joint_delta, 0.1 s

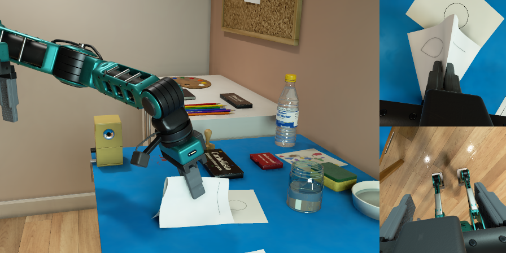R joints 91 9 -75 92 -89 105 -97, 409 24 227, 0 0 -100, 0 -100 0, 94. L joints 74 20 -71 41 50 -83 80, 651 300 55, 17 30 -94, 86 -50 0, 6. Torso joints 130. Camera 1008 -353 415, -47 83 -29, 87 50 2

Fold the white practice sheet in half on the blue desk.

L508505504511501485500499
